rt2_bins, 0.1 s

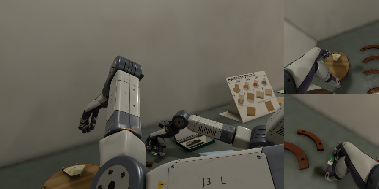R 638 -309 764, 10 29 -95, 95 -32 0, 28, tips 16 17 107, 16 77 107, 6 44 74, -10 40 66, -22 39 60. L 649 5 1016, 0 0 -100, -100 0 0, 96, tips 15 12 123, 21 -106 124, 4 -106 125, -13 -107 122, -28 -104 102. Base. Camera 232 476 1296, 48 -84 -26, -87 -49 -4

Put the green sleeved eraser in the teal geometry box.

0 128 128 126 128 128 128 181 128 128 128 128 128 128 128 128 128 128 128 128 128 128 128 128 128 128 128 128 128 0 128 128 128 128 128 128 128 128 128 128 128 128 128 128 128 128 128 128
